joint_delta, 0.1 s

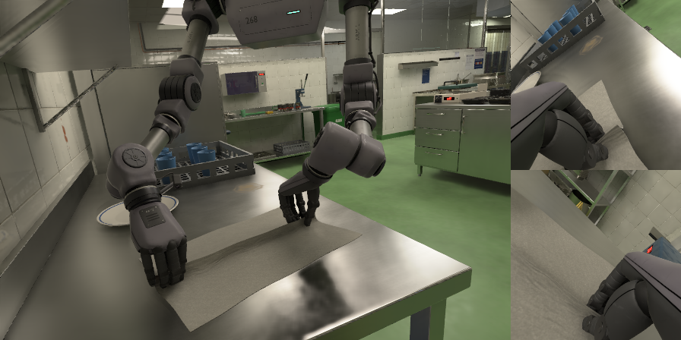R joints 32 2 31 -135 48 98, 583 -106 14, 2 1 -100, 59 81 2, 0, tips 15 32 123, 20 46 124, 5 46 124, -11 47 122, -28 48 109. L joints 5 0 73 -149 101 53, 326 87 15, -1 -3 -100, 59 81 -2, 0, tips 14 -34 124, 21 -49 125, 5 -48 126, -11 -47 122, -28 -49 110. Torso joints 670. Base. Camera 979 192 320, -92 -30 -25, -28 95 -10

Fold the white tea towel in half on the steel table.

R493500501505498495500t504532486i499483491m500492496r500500500l500500500 L498502492498494498500t505466484i498518491m500511495r500499500l500500500 T499 B500500500
